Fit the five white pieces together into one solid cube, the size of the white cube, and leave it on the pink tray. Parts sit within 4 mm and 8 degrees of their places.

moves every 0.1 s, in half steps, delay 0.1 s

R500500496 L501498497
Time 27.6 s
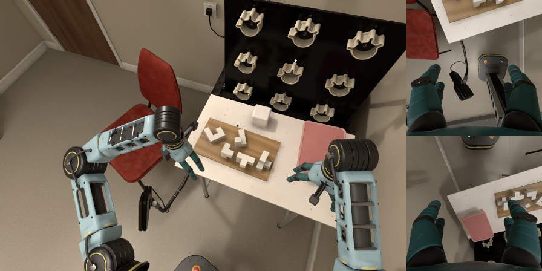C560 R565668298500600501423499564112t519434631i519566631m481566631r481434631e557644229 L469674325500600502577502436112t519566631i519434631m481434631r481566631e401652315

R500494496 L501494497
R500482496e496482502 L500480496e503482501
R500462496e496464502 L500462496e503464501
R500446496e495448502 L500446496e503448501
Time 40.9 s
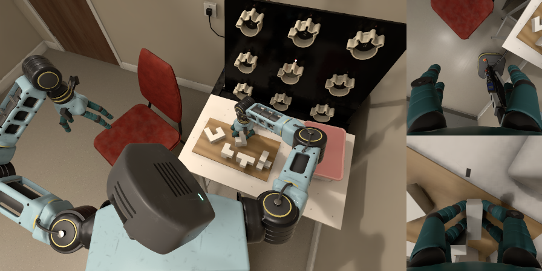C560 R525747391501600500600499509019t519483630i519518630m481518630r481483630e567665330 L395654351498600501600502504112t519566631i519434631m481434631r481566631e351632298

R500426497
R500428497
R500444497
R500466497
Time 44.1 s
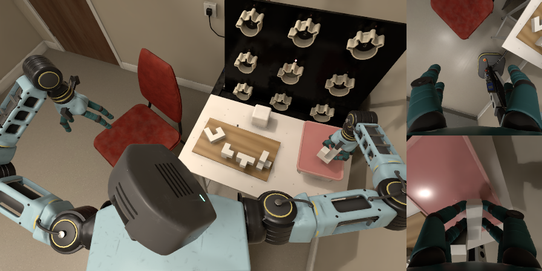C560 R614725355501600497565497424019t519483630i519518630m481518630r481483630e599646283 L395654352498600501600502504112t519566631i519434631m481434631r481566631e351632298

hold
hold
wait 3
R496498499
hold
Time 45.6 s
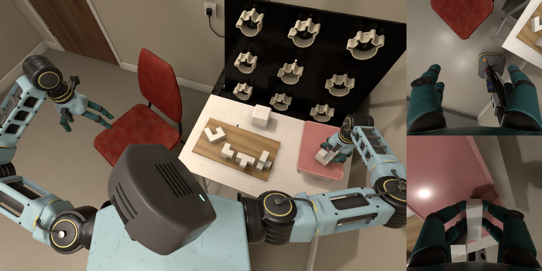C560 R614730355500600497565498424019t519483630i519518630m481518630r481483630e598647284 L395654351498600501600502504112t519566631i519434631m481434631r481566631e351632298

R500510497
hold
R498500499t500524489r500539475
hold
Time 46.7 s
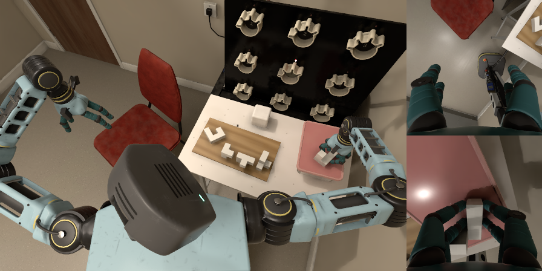C560 R614733355500600497565498424026t519479630i519522631m481522631r481479631e598648285 L395654351498600501600502504112t519566631i519434631m481434631r481566631e351632298

Rt500478501i500522500m500522500
Ri500515500r500484500
Rm500506500
hold
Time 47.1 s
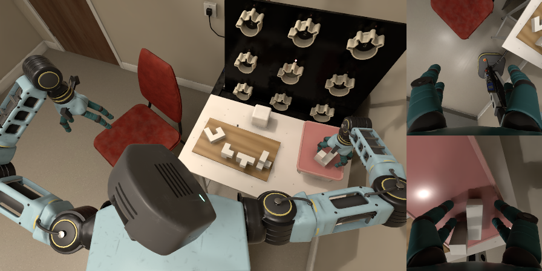C560 R614733355500600497565498424070t519457631i519543631m481543631r481457631e598648285 L395654351498600501600502504112t519566631i519434631m481434631r481566631e351632298

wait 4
R500488497
R500472497
R500446497
R498422496
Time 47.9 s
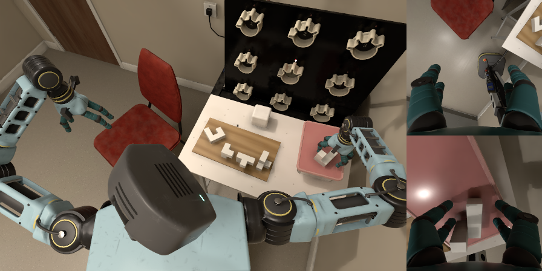C560 R614731355500600497565498424071t519456631i519544631m481544631r481456631e598647284 L395654351498600501600502504112t519566631i519434631m481434631r481566631e351632298

R485414496500496500500
R466422499500490500500
R446444502500476500500
R430468502499462502500e499504494 Le500500503
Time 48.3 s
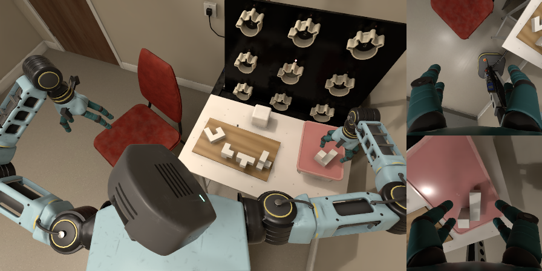C560 R612717354501600498567498426072t519456631i519544631m481544631r481456631e599645280 L395654351498600501600502504112t519566631i519434631m481434631r481566631e351632298

R422486501499444502500
R416494498499428502500
R414498500500416500500
R414500500500408500500
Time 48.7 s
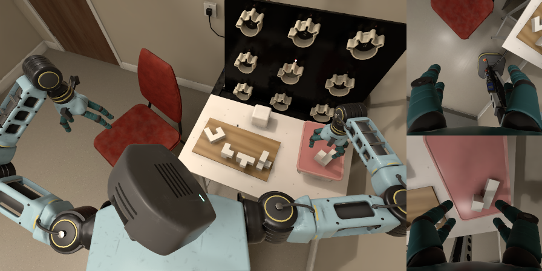C560 R598713355501600498586498449072t519456631i519544631m481544631r481456631e599645278 L395654351498600501600502504112t519566631i519434631m481434631r481566631e351632298

R415502503499404502500
R413504502500402503500
R415504503500402503500
R415504503500402503500
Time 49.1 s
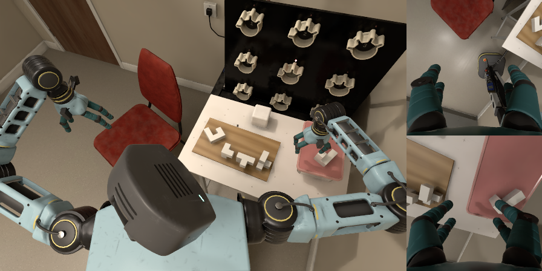C560 R582714355503600499600497505072t519456631i519544631m481544631r481456631e599645281 L395654351498600501600502504112t519566631i519434631m481434631r481566631e351632298

R415506503499404502500
R415506503499406502500
R416508501500416503500
R417508500500428503500
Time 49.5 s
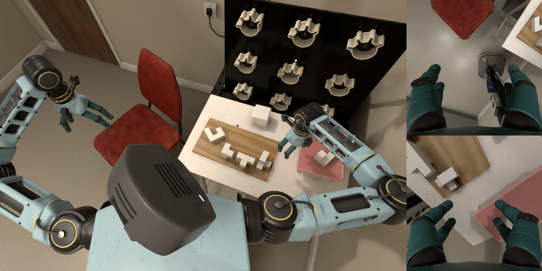C560 R567715355502600500580498560072t519456631i519544631m481544631r481456631e598646286 L395654351498600501600502504112t519566631i519434631m481434631r481566631e351632298

R423514499499446502500
R433522499500462500500
R448530498500476500500
R466536499
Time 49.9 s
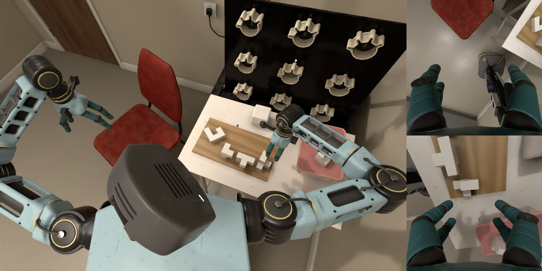C560 R553718355502600500552499585072t519456631i519544631m481544631r481456631e597649293 L395654351498600501600502504112t519566631i519434631m481434631r481566631e351632298

R481532498
hold
R497506498
hold
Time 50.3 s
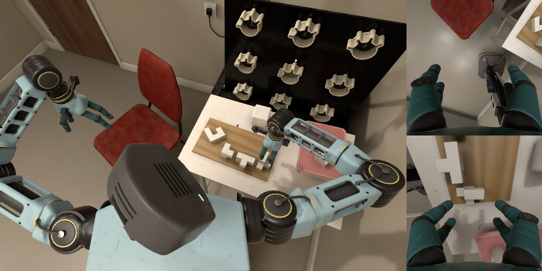C560 R549723355502600500548499588072t519456631i519544631m481544631r481456631e596651296 L395654351498600501600502504112t519566631i519434631m481434631r481566631e351632298

R500500497
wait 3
R501500498
hold
hold
R500512497
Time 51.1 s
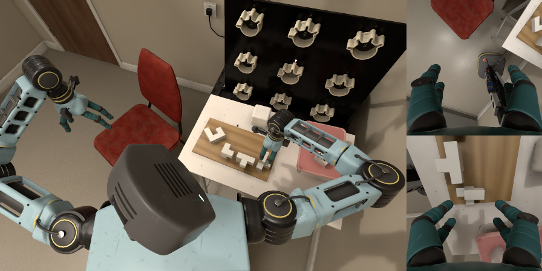C560 R549723355502600501548499588072t519456631i519544631m481544631r481456631e596651296 L395654351498600501600502504112t519566631i519434631m481434631r481566631e351632298

R500526497e500498507
R500546497500500503500
R501558498
R501562498
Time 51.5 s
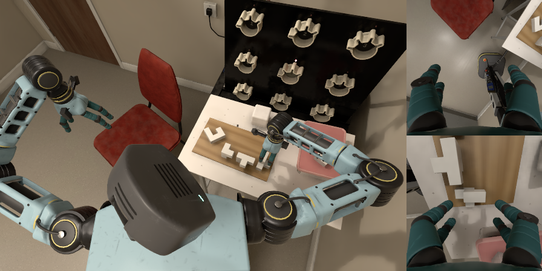C560 R549729355501600500548499588072t519456631i519544631m481544631r481456631e595651297 L395654351498600501600502504112t519566631i519434631m481434631r481566631e351632298

R500556497
R500546497
R500534497
R500520500
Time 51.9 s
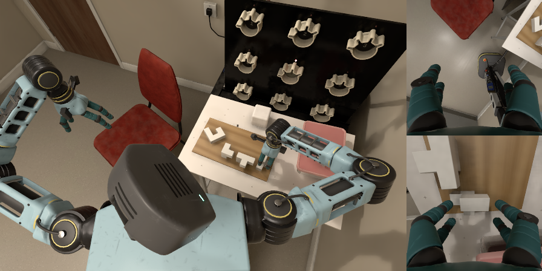C560 R549739355500600500548500588072t519456631i519544631m481544631r481456631e594654299 L395654351498600501600502504112t519566631i519434631m481434631r481566631e351632298

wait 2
R500500497
hold
Rt500506500i500494500m500494500r500506500
Rt500512500i500488500m500488500r500512500
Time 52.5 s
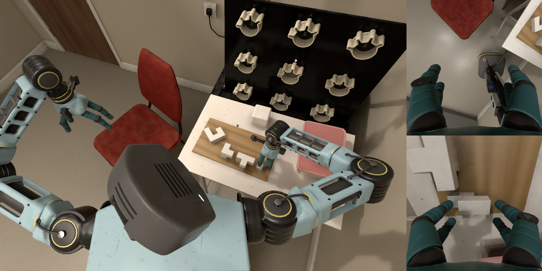C560 R549741355500600501548499588072t519456631i519544631m481544631r481456631e594654300 L395654351498600501600502504112t519566631i519434631m481434631r481566631e351632298

Rt500512500i500488500r500512500
Rt500507500i500494500m500493500r500507500
Rt500509499i500486498m500486498r500514498
Rt500520494i500469490m500469490r500531490
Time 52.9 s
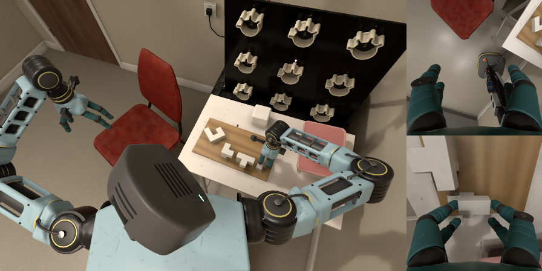C560 R549741355500600501548499588051t519467631i519534631m481534631r481467631e594654300 L395654351498600501600502504112t519566631i519434631m481434631r481566631e351632298

Rt500531489i500455480m500457480r500543480
Rt500526491i500461484m500471487r500529487
Rt500518495i500469490m500496499r500504499
Rt500511498i500478495m500509505r500491505
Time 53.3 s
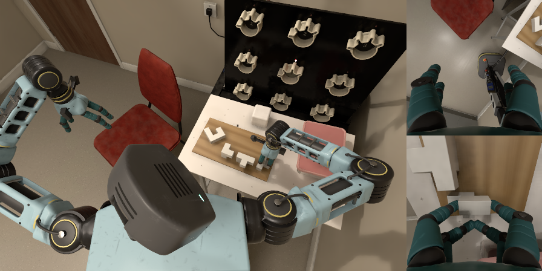C560 R549741355500600501548499588045t519470630i519532631m481506623r481495623e594654300 L395654351498600501600502504112t519566631i519434631m481434631r481566631e351632298

Rt500508499i500484497m500513506r500487506
Rt500505500i500489498m500515505r500485505
R500496497t500504500i500492499m500514504r500486504
R498482499t500503500i500494499m500511502r500489502
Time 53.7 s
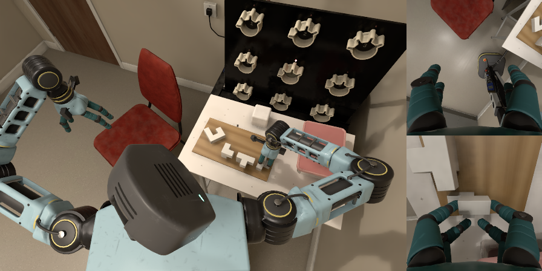C560 R549741355500600501548499588047t519469630i519532631m481514628r481486627e594654300 L395654351498600501600502504112t519566631i519434631m481434631r481566631e351632298

R498462499t500502500i500496500m500509502r500491502
R500440497t500503499i500495499m500505500r500495500
R502424497t500507499i500491498m500498499r500502499
R501430496t500511498i500484497m500490498r500510498
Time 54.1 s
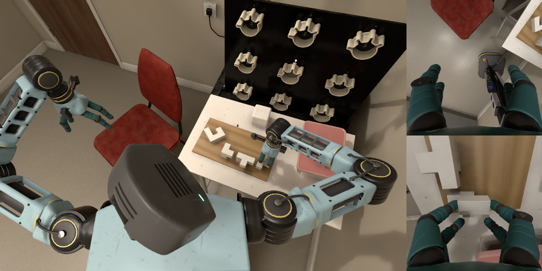C560 R549735355500600501548499588049t519467631i519532631m481527631r481473630e595653298 L395654351498600501600502504112t519566631i519434631m481434631r481566631e351632298

R500444497t500514497i500478495m500484496r500516496
R501466498i500479495
Rt500515497i500479495m500492498r500508498
Rt500511499i500484497m500502501r500498501
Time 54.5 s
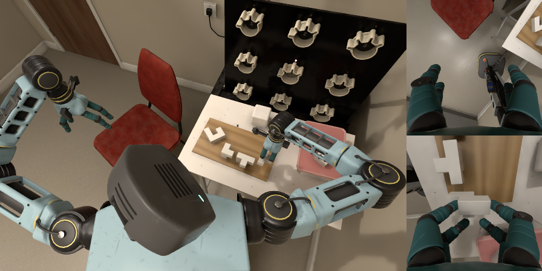C560 R549725355500600501548499588047t519469631i519532631m481515628r481485627e596650296 L395654351498600501600502504112t519566631i519434631m481434631r481566631e351632298

Rt500509499i500487498m500508502r500493502
Rt500507500i500490499m500510503r500490503
R498496499t500505499i500492499m500510502r500490502
R500484497500502500500t500504500i500493499m500508502r500492502
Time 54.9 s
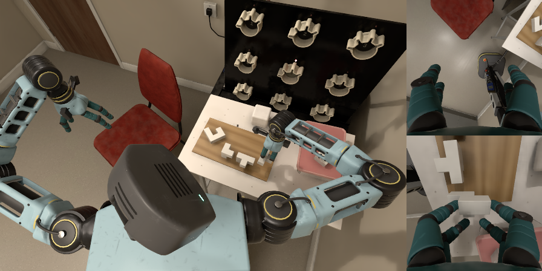C560 R549724355500600501548499588047t519469631i519533631m481519629r481482629e596650296 L395654351498600501600502504112t519566631i519434631m481434631r481566631e351632298

R501470498500504500500i500493499m500506501r500494501
R507454498500512500500
R515444497500522500500t500506499i500491499m500499500r500501500
R531436499498538499500t500508498i500488498m500495499r500504499
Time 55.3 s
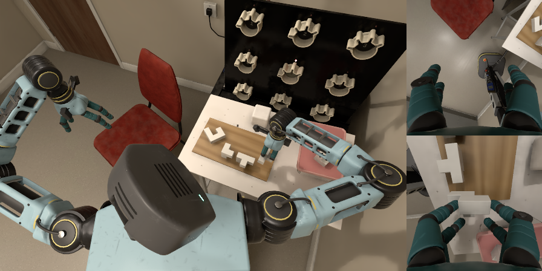C560 R549720355500600501551499586048t519468632i519533631m481526630r481474630e596649295 L395654351498600501600502504112t519566631i519434631m481434631r481566631e351632298

R547434501498554499500t500509498i500486498m500493499r500507499
R564442501498572499500m500495499r500505499
R576454500498584499500t500507499i500488498m500499500r500501500
R584468502498592499500t500505499i500490498m500503500r500497500
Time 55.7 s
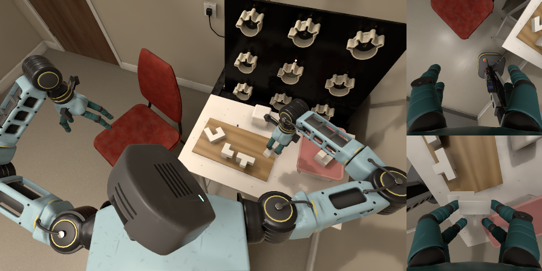C560 R557709355501600500574499567047t519469631i519533631m481521630r481479629e597647290 L395654351498600501600502504112t519566631i519434631m481434631r481566631e351632298

R587478501498596499500t500504500i500492499m500505501r500495501
R588486500497598498500i500493499m500505501r500495501
R588490500497598498500t500504500m500504501r500496501
R587492498498598499500t500506499i500491499m500501500r500499500
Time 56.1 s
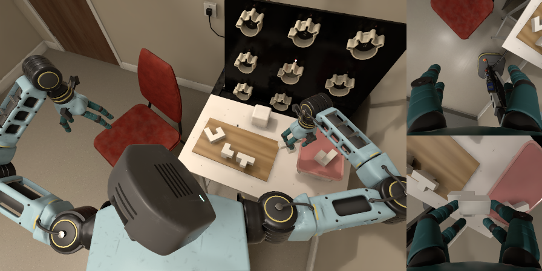C560 R570705357500600499597500523048t519469631i519533631m481524630r481477630e598645284 L395654351498600501600502504112t519566631i519434631m481434631r481566631e351632298

R588494497498596499500i500490499m500498500r500502500
R591494496500592497500t500507498i500488498m500496499r500504499
R590494498500584497500t500507499
R590494498498572499500i500489498m500498499
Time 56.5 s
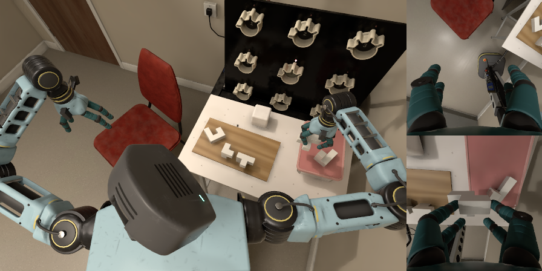C560 R589704357499600497591500458048t519469631i519533631m481524630r481476630e599644281 L395654351498600501600502504112t519566631i519434631m481434631r481566631e351632298

R587498498498556499500t500506499i500490498m500501500r500499500
R580508498498538499500i500491499
R567518498501522498500t500505500i500492499m500503501r500497501
R544530498501510498500
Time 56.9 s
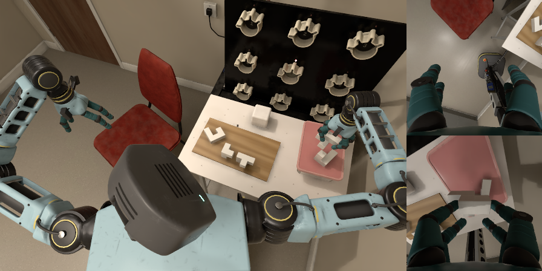C560 R603703357498600496570499429048t519469631i519533631m481523630r481477630e599644281 L395654351498600501600502504112t519566631i519434631m481434631r481566631e351632298

R521534499
R506526499t500505499
Ri500492499m500501500r500499500
Rt500504499i500493499m500502500
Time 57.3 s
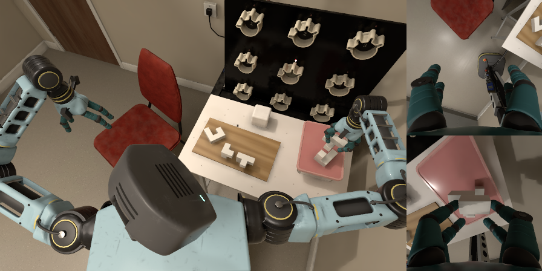C560 R611709357497600496565499424048t519469632i519533631m481525631r481475630e599645282 L395654351498600501600502504112t519566631i519434631m481434631r481566631e351632298

Rr500498500
Rt500505499i500491499m500499500r500501500
Rt500507499i500488498m500496499r500504499
Rt500509498i500485497m500493498r500507498
Ri500486498m500494499
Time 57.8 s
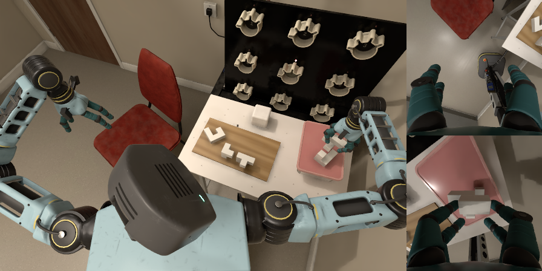C560 R611710357498600497565499424048t519469631i519533631m481526631r481474630e599645282 L395654351498600501600502504112t519566631i519434631m481434631r481566631e351632298

R497496498t500508499i500488498m500498500r500502500
Rt500506500i500490499m500502501r500498501
Rt500505500i500491499m500504501r500495502
R498498499t500504499i500493499m500505501r500495501
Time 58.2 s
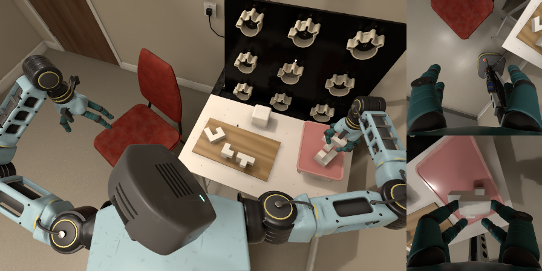C560 R611710357498600497565499424048t519469631i519533631m481521630r481479629e599645282 L395654351498600501600502504112t519566631i519434631m481434631r481566631e351632298

Rm500505501r500495501
Rt500503499i500494499
R498506499t500504499i500493499m500502500
R499518502498500503500t500507499i500488498m500496499r500504499
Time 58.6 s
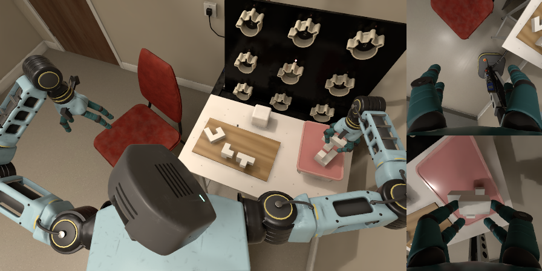C560 R611710358498600497565499424048t519469631i519533631m481526631r481474631e599645282 L395654351498600501600502504112t519566631i519434631m481434631r481566631e351632298

R499534502495500506500t500510498i500485497m500492498r500508498
R502548501495500506500i500483497m500491498r500509498
R501554498498500506500i500485497m500495499r500505499
R502548494t500507499i500488498m500501500r500499500
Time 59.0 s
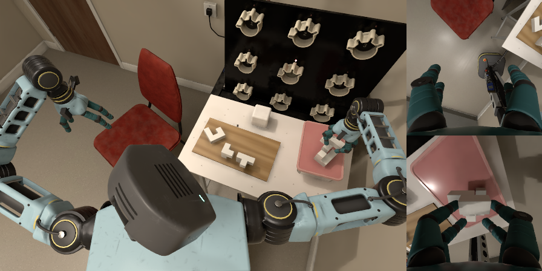C560 R611714358495600495565499424047t519469631i519533631m481522630r481478630e598646285 L395654351498600501600502504112t519566631i519434631m481434631r481566631e351632298

R500538493t500506500i500490499m500504501r500496501
R499528494500500500500t500505500i500492499m500506501r500494501
R500518497t500504500i500493499m500506501r500494501
R500510497i500493499m500505501
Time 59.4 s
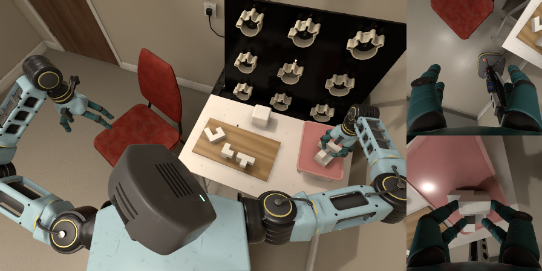C560 R611723358493600494565500424048t519469631i519533631m481522630r481478630e598648286 L395654351498600501600502504112t519566631i519434631m481434631r481566631e351632298

Ri500494499r500497501
Rt500506499i500491499m500499500r500501500
Rt500507499i500488498m500496499r500504499
Rt500508499i500487498m500494499r500505499
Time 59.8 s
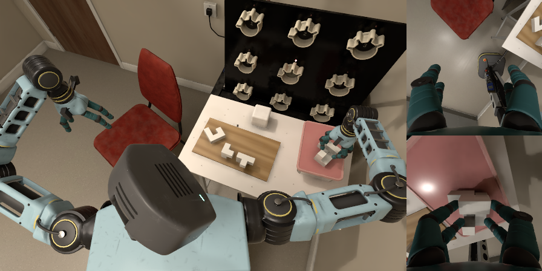C560 R611724357493600494565500424048t519469631i519533631m481526631r481474631e598648287 L395654351498600501600502504112t519566631i519434631m481434631r481566631e351632298

Rt500504499i500493499m500498500r500502500
Rt500499500i500501500m500503501r500497501
Rt500497500i500503500m500506501r500494501
Rt500496500i500505500m500508500r500492500
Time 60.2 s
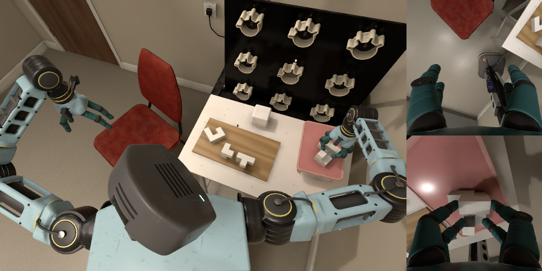C560 R612724357493600494565500424049t519468631i519533631m481523630r481477630e598648287 L395654351498600501600502504112t519566631i519434631m481434631r481566631e351632298

Rt500490500i500510500m500515500r500485500
R498498499t500488500i500512500m500518501r500482501
Ri500508500
Rm500509500r500491500
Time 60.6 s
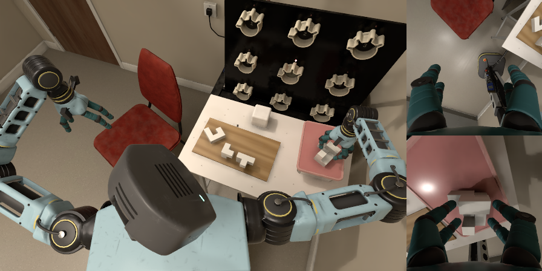C560 R612724357493600494565500424062t519462631i519539632m481533631r481467631e598648287 L395654351498600501600502504112t519566631i519434631m481434631r481566631e351632298

hold
hold
Rr500499500
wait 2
R500482497t500504500i500496500m500496500r500504500
R500462497
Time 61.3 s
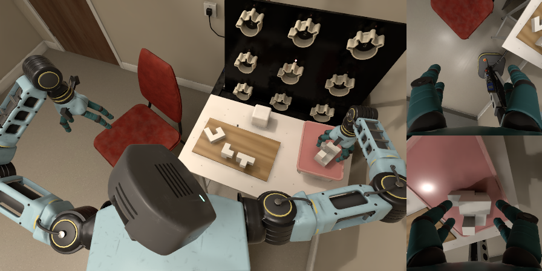C560 R611724357493600494565500424074t519454631i519545632m481545631r481455631e598648287 L395654351498600501600502504112t519566631i519434631m481434631r481566631e351632298

R492434497500502500500t500500499i500500499m500499500r500501500
R478416499500504500500t500507499i500489499m500488499r500512499
R445420503500508500500t500501500i500500499m500499500r500501500
R410438509500514500500t500508500i500489500m500488500r500512500
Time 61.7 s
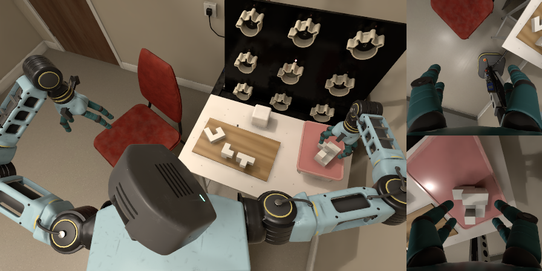C560 R610715357493600494565500424068t519458631i519542631m481541631r481459631e598646284 L395654351498600501600502504112t519566631i519434631m481434631r481566631e351632298

R383464511500520500500t500498500i500503500m500504500r500496500
R372480513501526498500t500498500m500504500
R366492514501532498500
R364496517500536500500
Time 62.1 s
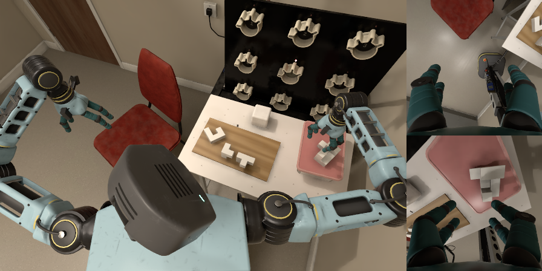C560 R593707360494600495556499417062t519460631i519538631m481538631r481462631e599645283 L395654351498600501600502504112t519566631i519434631m481434631r481566631e351632298

R365500515500540500500
R368500515500542500500
R368498515501544498500
R368498515501544498500e482516567
